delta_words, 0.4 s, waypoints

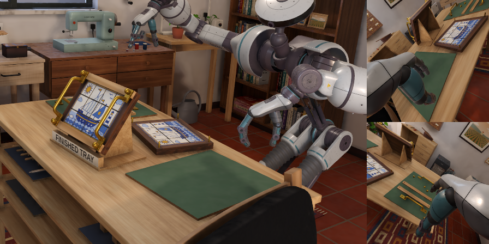R -152 424 2291, 3 100 -5, -78 -1 -63, 85, tips 21 -14 152, 22 129 153, 8 55 93. L 293 572 1540, 0 100 -1, 100 0 3, 66, tips 21 -15 153, 30 -101 155, 5 -101 154. Base. Camera 693, 2 32 95, 100 -8 0

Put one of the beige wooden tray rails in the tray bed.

R left 48 down 66 near 20 tipnear 5 cw 5 tipright 4 close 1t500500500i501500500m500500500 L right 0 tipaway 0t500500500i500500500m500501500 B500500500
